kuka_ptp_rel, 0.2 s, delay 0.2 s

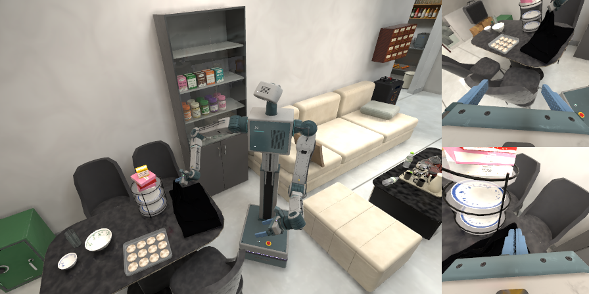R joints -36 61 106 -1 -93 101, 264 -710 960, -8 -86 -51, -93 -11 34, 2. L joints 35 -4 78 54 -102 -90, 665 27 1100, 1 -83 -56, -94 19 -29, 110. Torso joints 915. Camera 1448 114 2162, -79 -28 -55, -28 96 -8

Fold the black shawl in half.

R: PTP_REL {A1 -0.06, A2 -0.36, A3 -2.99, A4 1.69, A5 3.61, A6 -0.87}
R: GRIP(2.3)
